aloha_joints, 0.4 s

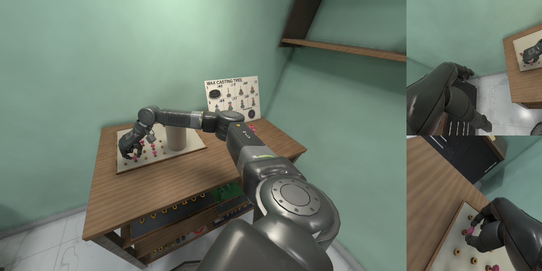R joints 80 45 -78 82 97 -56 -38, 578 -190 46, 8 -3 -100, 40 92 0, 8, tips 15 31 125, 15 63 126, 6 44 74, -10 40 66, -21 40 59. L joints 140 20 -67 88 97 -116 71, 367 50 510, 0 1 -100, -100 0 0, 96, tips 15 12 123, 21 -106 124, 4 -106 125, -13 -107 122, -28 -104 102. Torso joints 250. Head -49 37. Camera 97 -67 529, 47 -60 -64, -75 -66 6
[2.444, 0.347, -1.176, 1.529, 1.702, -2.018, 1.236, 1.00, 0.015, 0.012, 0.123, 0.021, -0.106, 0.124, 0.004, -0.106, 0.125, -0.013, -0.107, 0.122, -0.028, -0.104, 0.102, 1.389, 0.794, -1.355, 1.432, 1.690, -0.983, -0.665, 0.08, 0.015, 0.031, 0.125, 0.015, 0.063, 0.126, 0.006, 0.044, 0.074, -0.010, 0.040, 0.066, -0.021, 0.040, 0.059, 0.250, -0.854, 0.639]

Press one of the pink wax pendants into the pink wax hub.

[2.444, 0.346, -1.176, 1.529, 1.702, -2.019, 1.236, 1.00, 0.015, 0.012, 0.123, 0.021, -0.106, 0.124, 0.004, -0.106, 0.125, -0.013, -0.107, 0.122, -0.028, -0.104, 0.102, 1.396, 0.794, -1.353, 1.434, 1.691, -0.990, -0.660, 0.00, 0.016, 0.041, 0.121, 0.017, 0.055, 0.123, 0.006, 0.044, 0.070, -0.010, 0.040, 0.062, -0.020, 0.040, 0.056, 0.250, -0.853, 0.639]
